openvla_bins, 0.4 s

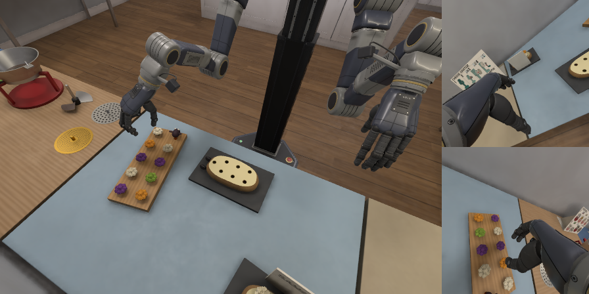R -240 -63 674, -2 63 77, -83 42 -37, 45, tips 15 16 124, 24 77 125, 6 77 125, -10 40 66, -21 39 60. L 343 -6 521, -2 63 78, 45 -69 57, 96, tips 15 12 123, 21 -106 124, 4 -106 125, -13 -107 122, -28 -104 102. Base. Camera 663, 2 -63 -78

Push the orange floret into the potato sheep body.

112 136 186 127 156 163 122 128 128 128 128 128 128 128 128 128 128 128 128 128 128 128 128 128 128 128 128 128 255 128 128 128 128 128 128 128 128 128 128 128 128 128 128 128 128 128 128
